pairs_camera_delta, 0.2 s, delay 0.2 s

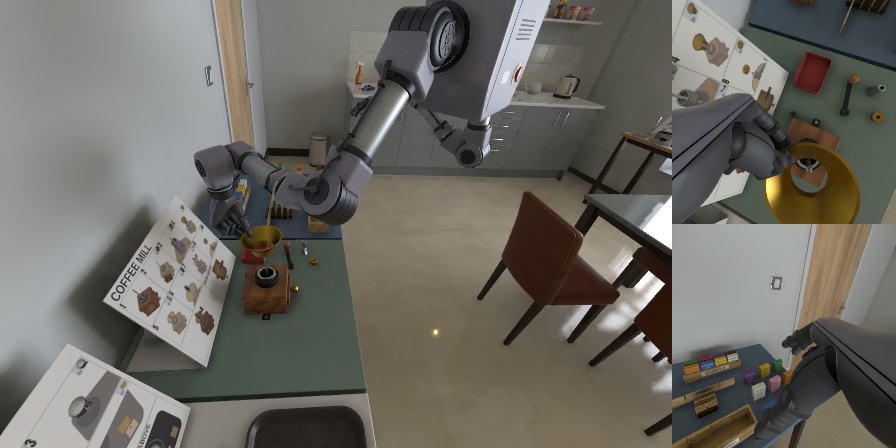R 109 -427 1227, -59 75 30, -63 -66 41, 96, tips 15 -12 123, 26 105 124, 5 106 125, -16 106 122, -40 102 103. L -248 29 846, 56 79 26, 69 -27 -67, 0, tips 15 -41 123, 21 -52 125, 5 -51 124, -12 -42 56, -28 -40 52. Base. Camera 759, 6 -82 -57

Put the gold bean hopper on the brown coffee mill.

R: position x=+0 y=+0 z=+0 | L: position x=+0 y=+55 z=+40 rotation rx=-0.4 ry=-1.9 rz=+2.6 thumb thumb_x=+5 thumb_y=-35 thumb_z=-20 index index_x=-2 index_y=+21 index_z=-11 middle middle_x=+0 middle_y=+17 middle_z=-11 ring ring_x=+0 ring_y=+0 ring_z=+0 little little_x=+0 little_y=+0 little_z=+0
